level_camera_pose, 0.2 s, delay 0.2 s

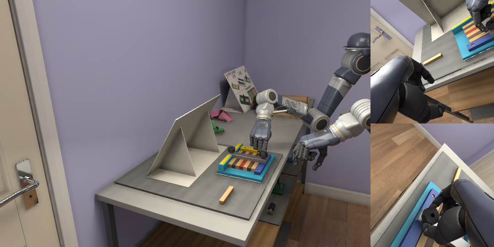R 301 516 1103, 0 100 0, -39 0 -92, 13, tips 14 27 124, 15 67 125, 7 43 70, -10 40 62, -21 39 56. L 377 450 873, -16 99 5, 94 17 -28, 26, tips 15 -19 124, 15 -75 125, 7 -44 74, -10 -40 66, -22 -39 59. Base. Camera 596, -1 32 95, 100 4 0
R575629526500600500461500408013t500500500i500500500m500500500r500500500l500500500 L594613468484599505594517472026t500500500i500500500m500500500r500500500l500500500 B500500500

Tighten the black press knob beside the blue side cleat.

R575629526500600501403500477000t505523493i504475491m500500496r500500496l500500497 Ll500500499
